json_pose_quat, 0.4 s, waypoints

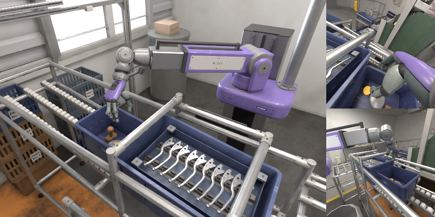R 596 -330 1090, 0 26 -97, 100 0 0, 66, tips 15 8 122, 24 88 123, 6 88 123, -8 31 78, -18 32 70. Camera 1078 197 1603, -68 -46 -57, -57 82 0
{"arm": {"position": [0.596, -0.330, 1.090], "rotation": [0.093, -0.700, -0.703, -0.090], "gripper": 0.066, "thumb": [0.015, 0.008, 0.122], "index": [0.024, 0.088, 0.123], "middle": [0.006, 0.088, 0.123], "ring": [-0.008, 0.031, 0.078], "little": [-0.018, 0.032, 0.070]}}

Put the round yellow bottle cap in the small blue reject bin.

{"arm": {"position": [0.596, -0.330, 1.093], "rotation": [0.094, -0.699, -0.703, -0.091], "gripper": 0.069, "thumb": [0.015, 0.006, 0.122], "index": [0.024, 0.090, 0.123], "middle": [0.006, 0.090, 0.123], "little": [-0.018, 0.033, 0.070]}}
